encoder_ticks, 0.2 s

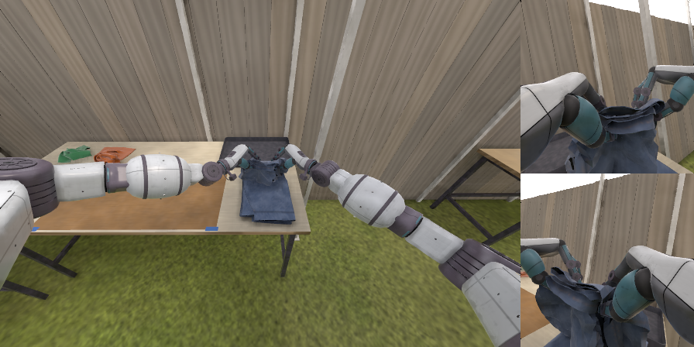R joints 48 43 -53 95 51 -9 30, 783 -76 1037, 40 64 -66, 74 19 64, 7, tips 20 35 154, 33 60 154, 6 65 156. L joints 85 43 -106 96 129 24 -22, 782 19 1037, 41 -64 -65, -75 18 -64, 7, tips 21 -36 155, 31 -63 155, 5 -64 156. Torso joints 564. Base. Head 0 42. Camera 119 0 1551, 74 0 -67, 0 -100 0
2600,2541,1441,3134,2623,1943,2387,7,20,35,154,33,60,154,6,65,156,3018,2541,838,3143,3512,2318,1793,7,21,-36,155,31,-63,155,5,-64,156,564,0,0,2048,2047,2525

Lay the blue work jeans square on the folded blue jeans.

2538,2539,1478,3156,2586,1964,2380,0,24,70,143,29,43,146,7,54,150,2978,2553,851,3163,3457,2344,1801,0,24,-70,143,29,-44,147,7,-52,150,564,0,0,2048,2047,2524
